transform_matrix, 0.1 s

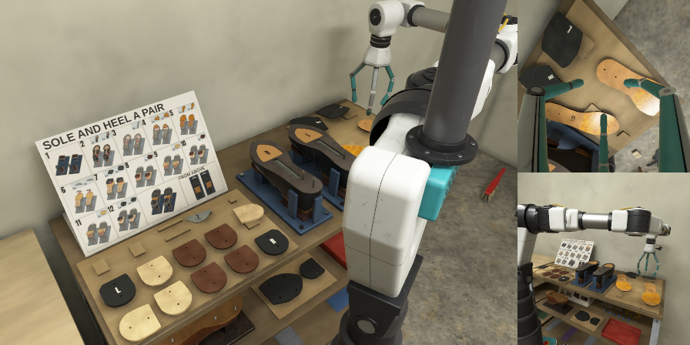R 301 -736 117, 0 1 -100, -99 15 0, 90, tips 0 -52 200, 44 26 200, -44 25 200. Base. Camera -67 510 823, 42 -66 -62, -84 -54 0
matrix: -0.151 -0.989 -0.001 0.301 -0.988 0.151 0.012 -0.736 -0.011 0.003 -1.000 0.117; gripper: 0.090; thumb: 0.000 -0.052 0.200; index: 0.044 0.026 0.200; middle: -0.044 0.025 0.200
base: 0.000 0.000 0.000

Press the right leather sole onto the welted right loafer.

matrix: -0.223 -0.975 -0.003 0.291 -0.975 0.223 0.000 -0.767 0.001 0.003 -1.000 0.091; gripper: 0.091; index: 0.045 0.026 0.200; middle: -0.045 0.026 0.200
